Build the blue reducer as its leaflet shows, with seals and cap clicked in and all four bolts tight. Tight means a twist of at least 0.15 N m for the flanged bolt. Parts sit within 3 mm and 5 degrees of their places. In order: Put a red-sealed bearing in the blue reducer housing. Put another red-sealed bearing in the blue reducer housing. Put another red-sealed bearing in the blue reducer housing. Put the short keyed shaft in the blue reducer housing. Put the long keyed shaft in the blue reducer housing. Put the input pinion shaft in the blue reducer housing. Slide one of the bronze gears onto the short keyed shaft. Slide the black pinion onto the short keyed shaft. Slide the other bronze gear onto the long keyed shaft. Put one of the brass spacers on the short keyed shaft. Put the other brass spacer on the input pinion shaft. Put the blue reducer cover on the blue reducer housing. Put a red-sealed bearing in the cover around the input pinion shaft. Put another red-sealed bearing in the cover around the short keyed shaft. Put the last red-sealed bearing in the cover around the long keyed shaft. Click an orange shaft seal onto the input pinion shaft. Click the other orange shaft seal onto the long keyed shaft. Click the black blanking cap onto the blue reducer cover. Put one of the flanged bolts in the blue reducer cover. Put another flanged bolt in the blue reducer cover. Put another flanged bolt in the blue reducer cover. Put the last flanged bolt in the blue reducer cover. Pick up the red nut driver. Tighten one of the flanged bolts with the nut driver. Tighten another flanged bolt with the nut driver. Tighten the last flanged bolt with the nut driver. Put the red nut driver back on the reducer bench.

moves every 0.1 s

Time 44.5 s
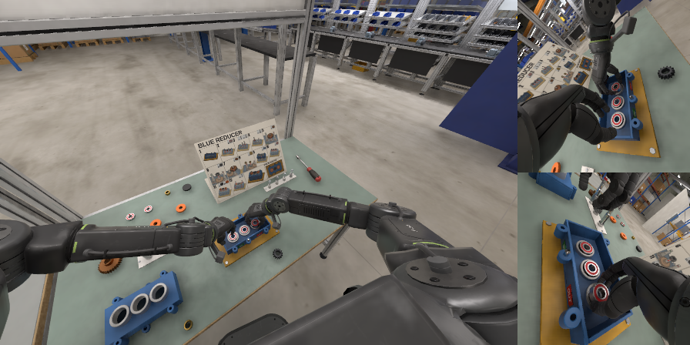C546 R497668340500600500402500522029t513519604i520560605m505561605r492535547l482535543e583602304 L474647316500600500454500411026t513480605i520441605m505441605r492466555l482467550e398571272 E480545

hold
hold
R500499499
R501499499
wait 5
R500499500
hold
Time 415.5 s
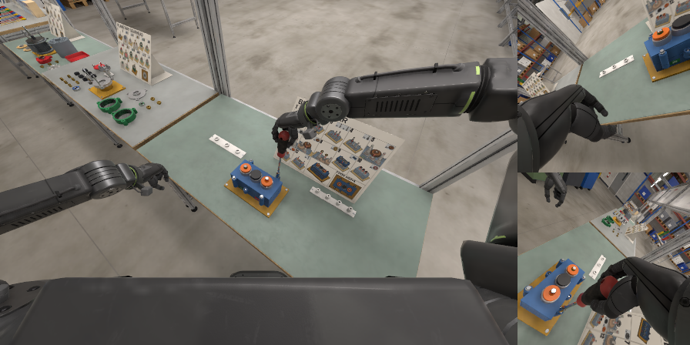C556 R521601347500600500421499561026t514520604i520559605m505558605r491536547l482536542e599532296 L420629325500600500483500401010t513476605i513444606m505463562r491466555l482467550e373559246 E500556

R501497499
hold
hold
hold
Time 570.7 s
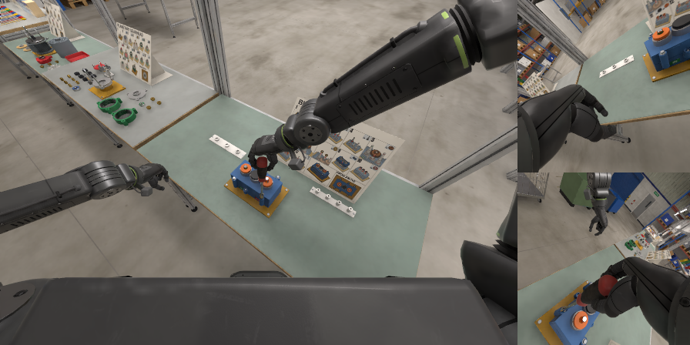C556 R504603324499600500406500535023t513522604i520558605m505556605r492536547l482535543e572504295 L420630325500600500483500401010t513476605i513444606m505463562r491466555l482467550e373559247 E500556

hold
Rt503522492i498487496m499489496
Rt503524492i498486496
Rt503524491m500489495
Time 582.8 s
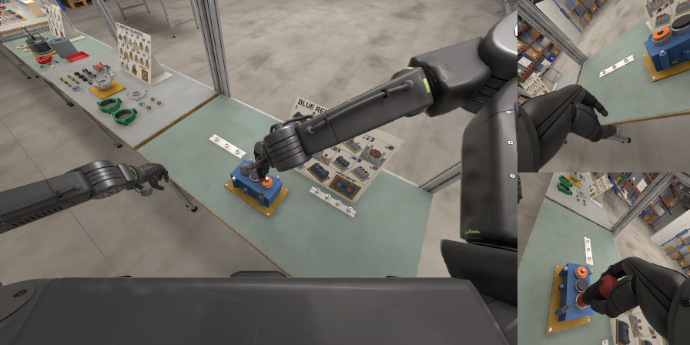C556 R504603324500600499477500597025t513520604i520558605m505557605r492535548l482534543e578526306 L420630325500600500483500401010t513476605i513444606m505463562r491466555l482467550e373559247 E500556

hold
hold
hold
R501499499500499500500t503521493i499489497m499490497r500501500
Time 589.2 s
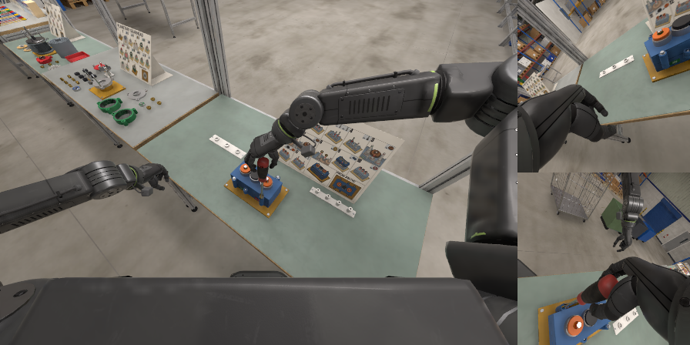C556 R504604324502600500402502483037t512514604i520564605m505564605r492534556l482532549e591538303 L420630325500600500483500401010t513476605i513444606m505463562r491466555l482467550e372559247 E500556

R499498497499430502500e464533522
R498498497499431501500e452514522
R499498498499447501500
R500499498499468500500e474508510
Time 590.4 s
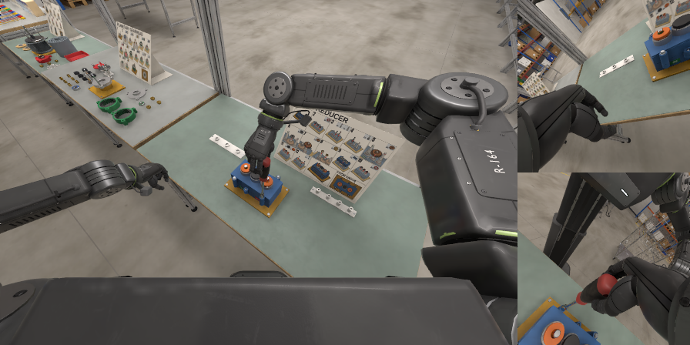C556 R504603324501600500439501421022t512522604i520559605m505556605r492534555l482533549e580547310 L421629325500600500483500401010t513476605i513444606m505463562r491466555l482467550e373558246 E500556

R504499498500570500500t502515495i499491497m499494497r500500497l501500498e544476478
R503499498500571501500t502517494i499490497m499493497l501500498e534466478
R501499498501569501500t503520493i499489497m500492497r500500498l500500498
R499499498501562502500t504522492i498487496m500492497r499500498l500500498
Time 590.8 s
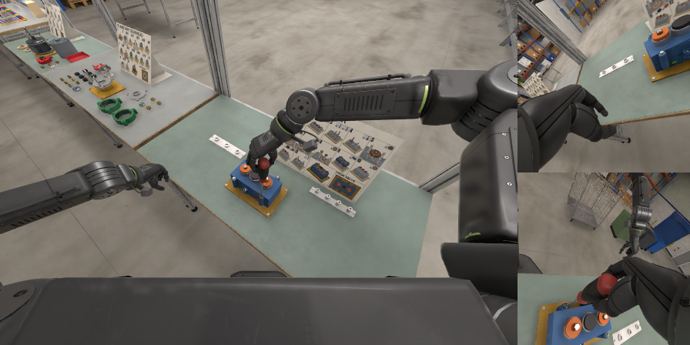C556 R504604325503600501401503487021t512523604i520558605m505555604r492533552l483533546e590537303 L420630325500600500483500401010t513476605i513444606m505463562r491466555l482467550e372559247 E500556

R500498498501553502500t504523492m500491497r499500498l500500498
R501499496500545502500r500500498e488461491
R501499495499543502500i498486496r500501498l500501499e500495498
R501499497500551501500e504520506
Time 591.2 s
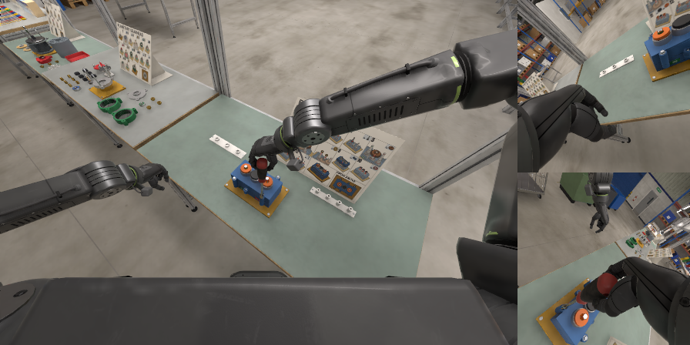C556 R504604324502600499409502541020t512523604i520558605m505554604r492534549l482533544e589523300 L421630325500600500483500401010t513476605i513444606m505463562r491466555l482467550e373559247 E500556

R501499500501562501500
R501499502503571501500e474515519
R499498501503570501500r500501499l500501499e455500520
R499498500503551501500e458492514
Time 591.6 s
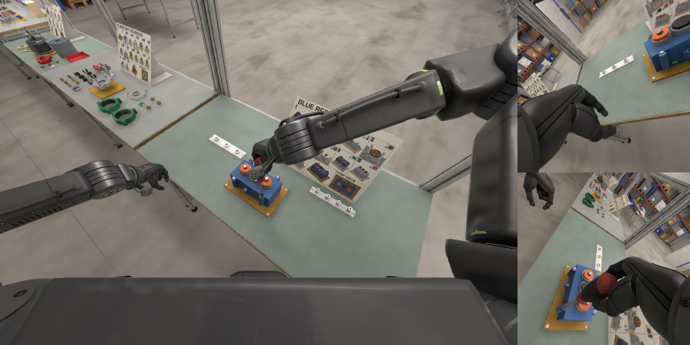C556 R504603324501600498459502591020t512524604i520558605m505554604r492534548l482534544e582528304 L420629325500600500483500401010t513476605i513444606m505463562r491466555l482467550e372559247 E500556

R499498499503529500500
hold
hold
R503499498t503521492m500492497r500501499
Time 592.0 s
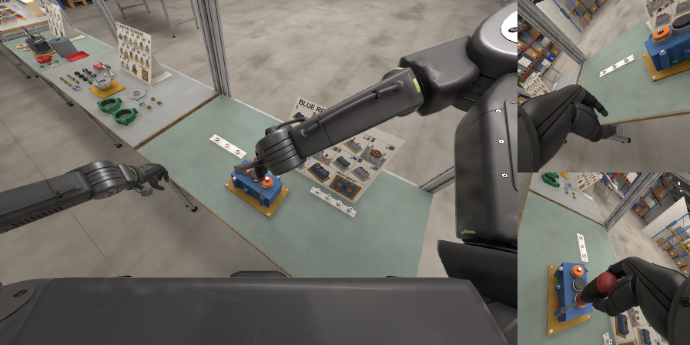C556 R504604324500600500483500599020t512524604i520559605m505554604r492535548l482535543e577526306 L421630325500600500483500401010t513476605i513444606m505463562r491466555l482467550e373559247 E500556

R502499498500500500500
R500499498500499500500t502511497i499493498m500496498
R500499499500497500500t500499500i500499500m500499500r500499501
R501499499500495500500i500501500m500501500
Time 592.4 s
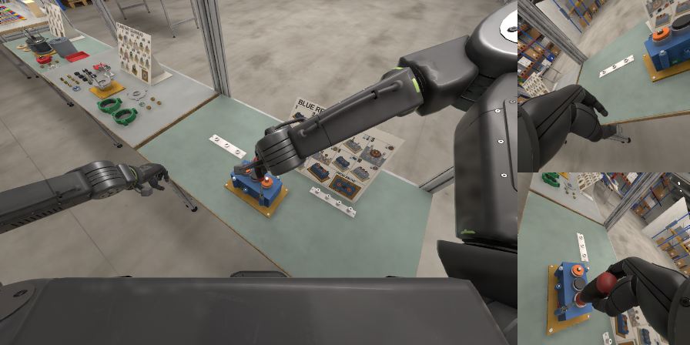C556 R504604324501600500482500598022t512523604i520559605m505555605r492536547l482535543e576526306 L420630325500600500483500401010t513476605i513444606m505463562r491466555l482467550e373559247 E500556

R502499499500494500500t500499500i500502500m500502500
R502500499500483500500t500499500i500502500m500503500
R501500499500464500500t500498500i500502500m500503500e527499489
R501500499499446500500t500494500i500505500m500506500r500500502l500500502
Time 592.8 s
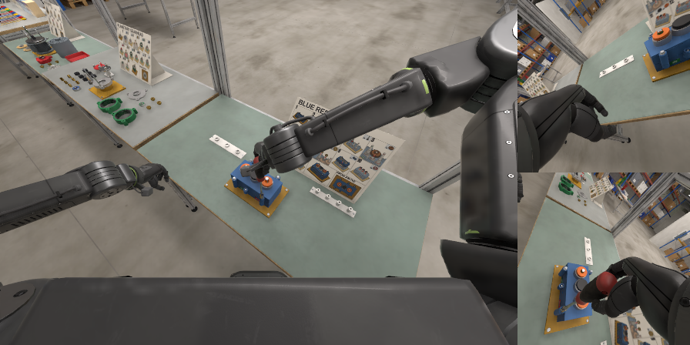C556 R504604324501600500465500594026t512521604i520562605m505558605r492535548l482535543e581526305 L421630325500600500483500401010t513476605i513444606m505463562r491466555l482467550e373559247 E500556

R502500498499436500500t500494500i500504500m500506500r500498503l500499503e529485481
R502499498499437501500t501495500i500501500r500499505l501498503
R502498499500446502500r500500503l500499504
R500496502501456503500r500500502e500489495
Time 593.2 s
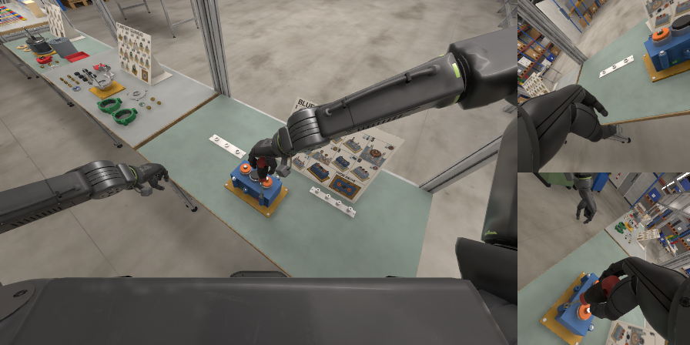C556 R504604323503600499413503550037t513515604i520565605m505564605r492534553l482533547e585520300 L420629325500600500483500401010t513476605i513444606m505463562r491466555l482467550e372558247 E500556

R498496503501461503500r500500502l500500502e515522503
R499498502500457502500l500500501
R501499499499447501500r500500502l500500501
R503499498499438502500
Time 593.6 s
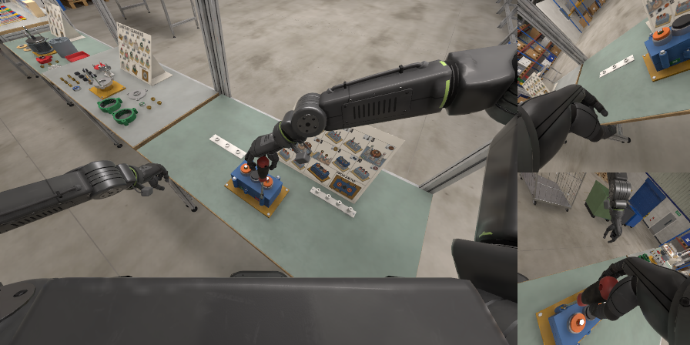C556 R504604325503600501400503504037t513515604i520564605m505564605r492533555l482533549e591531302 L421630325500600500483500401010t513476605i513444606m505463562r491466555l482467550e373559247 E500556

R502499497499432502500e485552519
R500499497499430502500
R499499497499429501500e454518522
R499499498498443501500
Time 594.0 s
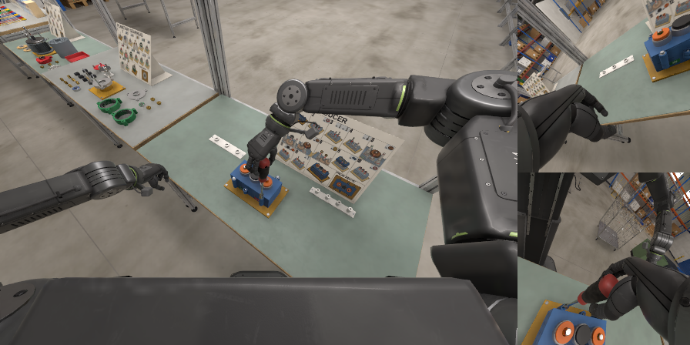C556 R504604324501600501425501434037t513515604i520564605m505564605r492533555l482533550e584546308 L420630325500600500483500401010t513476605i513444606m505463562r491466555l482467550e372559247 E500556

R499498498499464501500
Ri500499500e486513506
R502499498500493499500t500506500i500495500m500496500
R503500499500495499500t500509500
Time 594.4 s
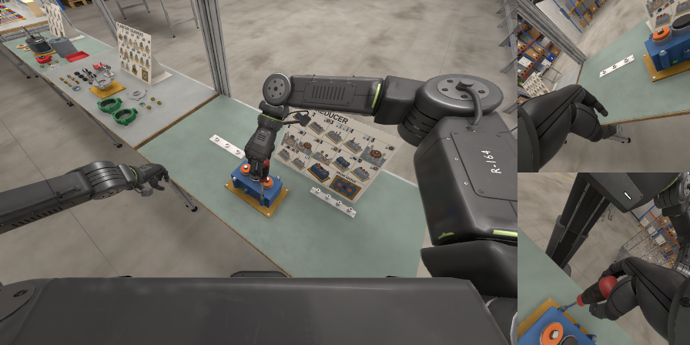C556 R504604324500600500449500414034t513516604i520563605m505563605r492533555l482533550e578549311 L421630325500600500483500401010t513476605i513444606m505463562r491466555l482467550e373559247 E500556

R502500499500495499500t500504500i500495500m500496500e493500502
R500500500501495500500t500497500i499500500m500496500
R500500499501512500500t500497500m500496500e508494497
R501500499501536500500m500496500
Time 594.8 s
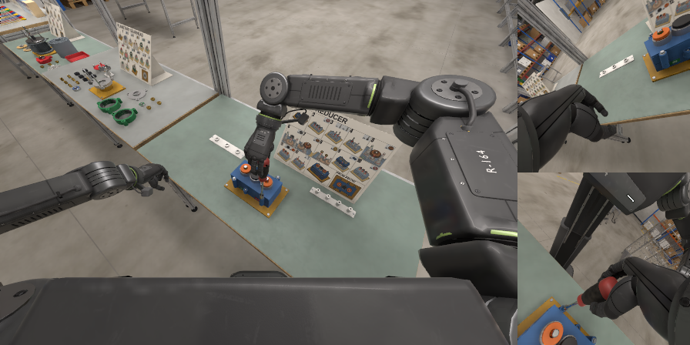C556 R504604324500600500451500413031t513516604i519561605m505558605r492533555l482533550e576548311 L420630325500600500483500401010t513476605i513444606m505463562r491466555l482467550e373559247 E500556

R502500499501558500500t500507499i500496499m500499499e542488483
R503499498500569500500t501515497i500492498m500496498r500500498l501500498e546480478
R503499498500571501500t502522494i500489497m500493497e536468478
R501498498500569502500t503523493i499486497m500491497r500500497
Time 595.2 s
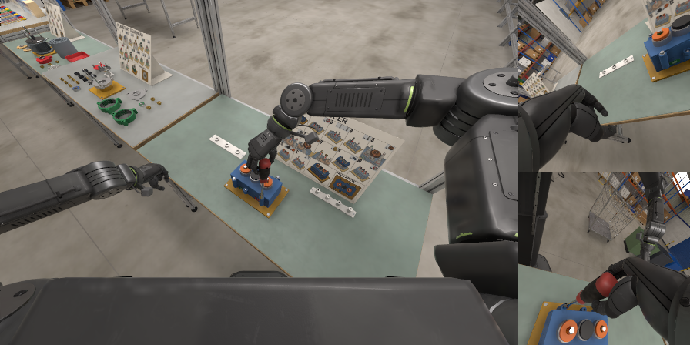C556 R504604324502600501407503464022t512522603i520560605m505554603r492533554l482533548e589542305 L420630325500600500483500401010t513476605i513444606m505463562r491466555l482467550e372559247 E500556

R500498498501564502500i498485496l500500498
R500498498501555502500t504522493i497483496m499492497r500500498
R500498496500547502500t504523492i497483495m499491497r500500498l500500498e486454490
R501499496500543502500r500500498l501501498e497488497
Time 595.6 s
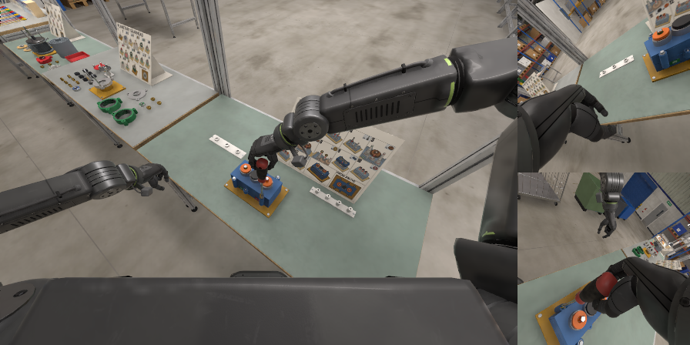C556 R504604325502600500404502529021t511522604i520559605m505552603r492533551l482533546e589524300 L420630325500600500483500401010t513476605i513444606m505463562r491466555l482467550e373559247 E500556

R501499497500549501500t505524492r500500498e505515504
R501499499501560501500
R501498501502569501500t504523492m500493497r499501498l500500498e478519518
R499498501503572502500t504521493i499484496m500497499e457502520
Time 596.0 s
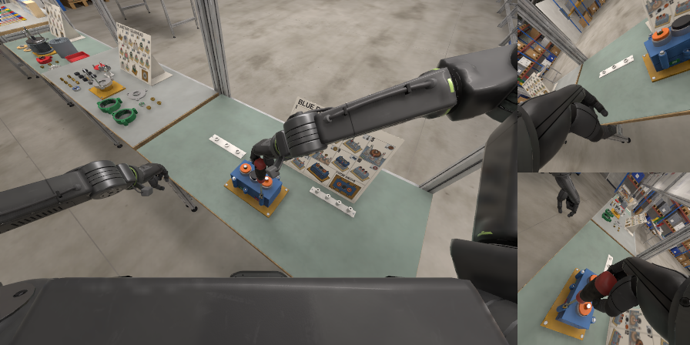C556 R504604324502600498438503579018t512523604i519559605m505548602r492534549l483534544e587529303 L420629325500600500483500401010t513476605i513444606m505463562r491466555l482467550e372559247 E500556

R498498500503556501500t504519493i499485496m500501500e456492516
R499498499503533500500t504517494i498486496r500501499l499501499
Rt504514496i497486497m501502501
Rt504513496i497484496r500501499
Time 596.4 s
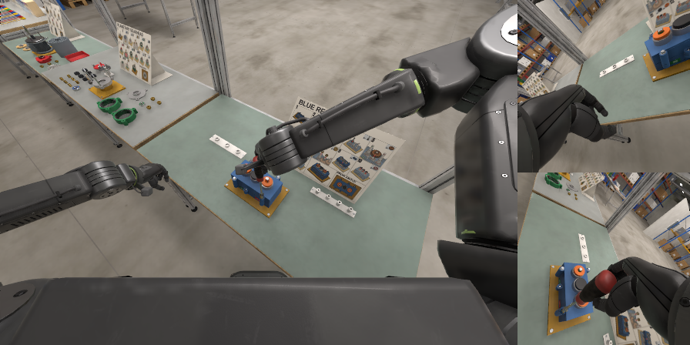C556 R504604324500600500482500598018t512525603i520561606m505549603r492535548l481535543e577527306 L421630325500600500483500401010t513476605i513444606m505463562r491466555l482467550e373559247 E500556

Ri498482495r500501499
Rt503514496m500498500
Rt502509498i499489498m500499500
R500499499500501500500t500502500i499499500m500501500
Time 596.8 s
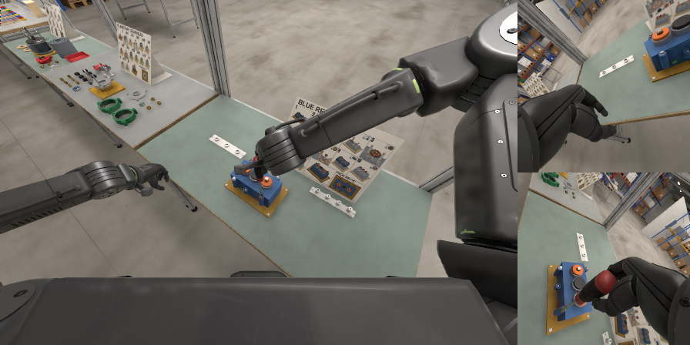C556 R504604324501600500483500599018t513524604i521560606m505548603r492536547l481535542e576527306 L420630325500600500483500401010t513476605i513444606m505463562r491466555l482467550e372559247 E500556

Rt500500499i499502500m500502500r500499500
Rt500499500i499502500m500503500
R500499499t500498500i499502500m500503500
R496500499500499500500t500498500i500502500m500503500
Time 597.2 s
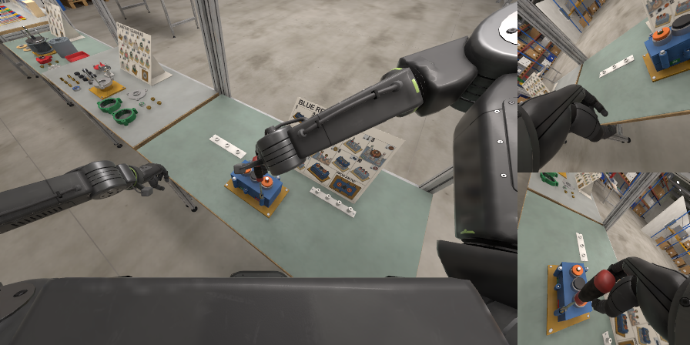C556 R504603324501600500484500599023t512522604i520563606m505552603r492535547l481535542e576527307 L420630325500600500483500401010t513476605i513444606m505463562r491466555l482467550e373559247 E500556

R493500500t500493500i500506499m500510501r500500502l500499502
R492500500t500487501i500510500m500516502r500499503
R494500500t500486501i500511500m500518502r500499506l501499505
Rt500490500i500505500l501500503
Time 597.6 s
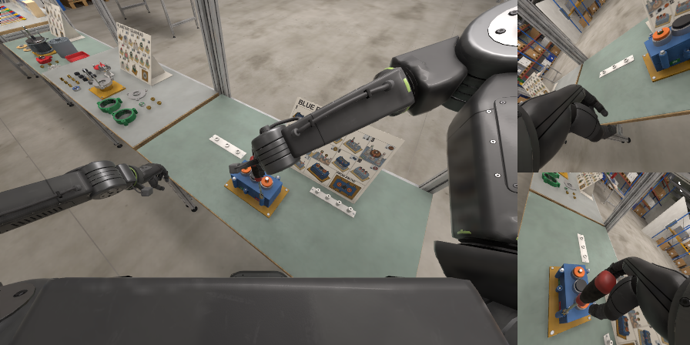C556 R501604325501600500483500599047t512510605i520573606m505567605r492534550l481534545e574527307 L420630325500600500483500401010t513476605i513444606m505463562r491466555l482467550e373559247 E500556

Rm500506500
Rr500500502l500500501
Rt500508500i500499499m500495500r500500502l500499503
Rt500513500i500493499m500489500r500500502
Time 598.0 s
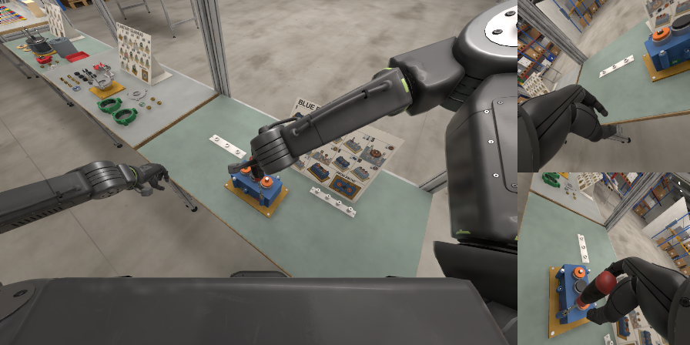C556 R501604325501600500483500599053t512508604i520574606m505572605r492534554l482533548e574527308 L420630325500600500483500401010t513476605i513444606m505463562r491466555l482467550e373559247 E500556

Rt500512500i500489500m500488500
Rt500510500i500487500m500488500
Rt500505500i500488500m500495500
Ri500495500m500495500
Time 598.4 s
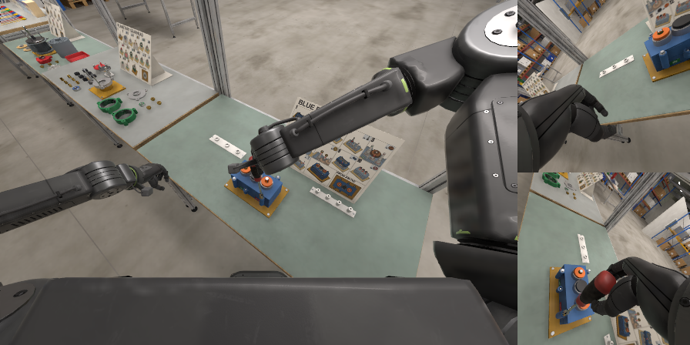C556 R501604325501600500483500599026t512520605i520560605m505558605r492534555l482533550e574527307 L420630325500600500483500401010t513476605i513444606m505463562r491466555l482467550e373559247 E500556

Ri499500500m500499500
Rt501507498i499499499m500497499r500500498l501500499
Rt501508498i499497499l501500498
Ri500495499m500498499r500500497
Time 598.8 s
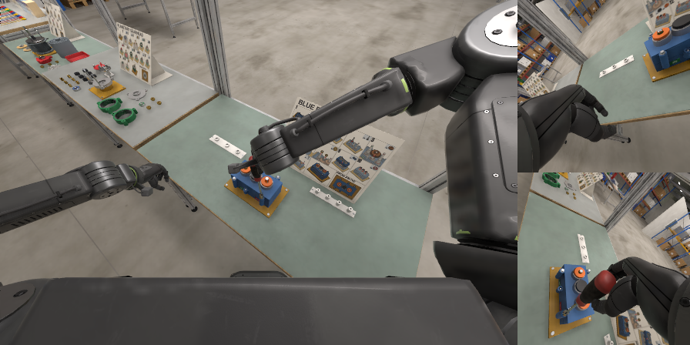C556 R501604325501600500483500599023t512522604i520561605m505555605r492534554l482533548e574527307 L420630325500600500483500401010t513476605i513444606m505463562r491466555l482467550e373559247 E500556

Rt501507499i500493499m500496499l501500498
Rr500500498l500500498
Ri499493499r500500498l500500498
Rt501508498i499493499r500500498l500500498
hold
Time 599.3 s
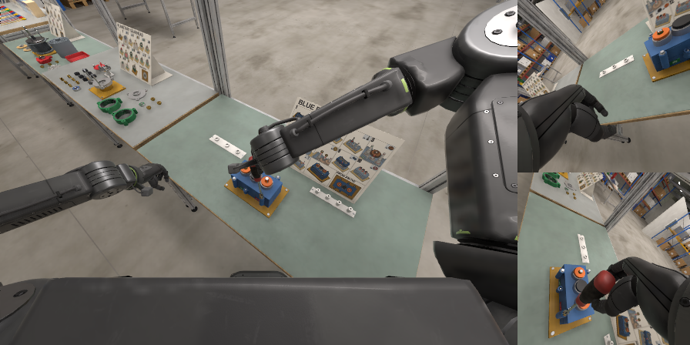C556 R501604325501600500483500599022t512522604i520560605m505553604r492533551l482533546e574527308 L420630325500600500483500401010t513476605i513444606m505463562r491466555l482467550e373559247 E500556

Rt501509498r500500498l500501498
hold
hold
Rr500501499l500501499
R502499498
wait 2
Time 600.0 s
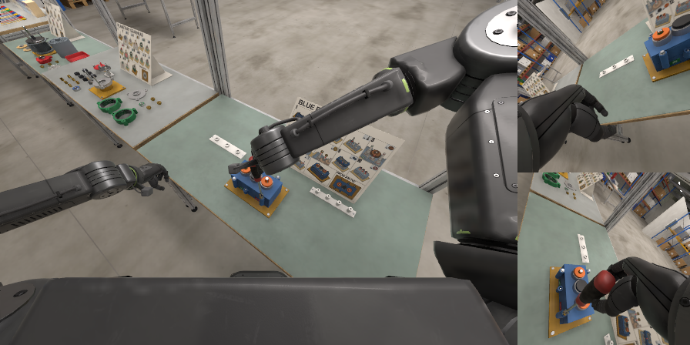C556 R501604324501600500483500599022t512522604i520560606m505553604r492534548l482535543e574527307 L420630325500600500483500401010t513476605i513444606m505463562r491466555l482467550e373559247 E500556

Ri499492499r499501499
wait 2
R503500499
R505501499t502514496i499490497m500496499r500501500
R507501498t503520494i498487496m500494498
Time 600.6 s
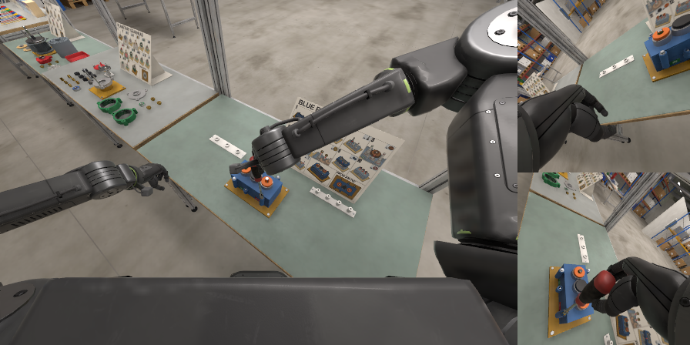C556 R502604324501600500483500599020t512523604i520560606m505551604r491535547l482535543e574527307 L420630325500600500483500401010t513476605i513444606m505463562r491466555l482467550e373559247 E500556

R508500498
R508500498t503520494i498485496
R507500498t502518494m500498500
R505499498t502517494i498486496m500499500r500501499
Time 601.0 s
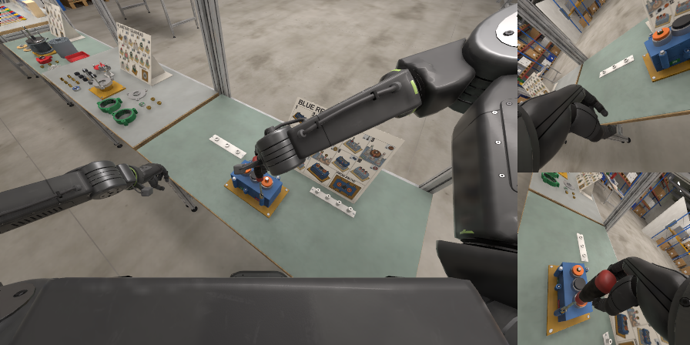C556 R504604324500600500483500599017t512525604i521561606m505549604r491536548l482535543e576527307 L420630325500600500483500401010t513476605i513444606m505463562r491466555l482467550e373559247 E500556

Rt502512496i498490498r500500499
R502499498500501500500t501504499i499497499m500500499r500499500
Rt500499500i500501500
Rt500499500m500501500
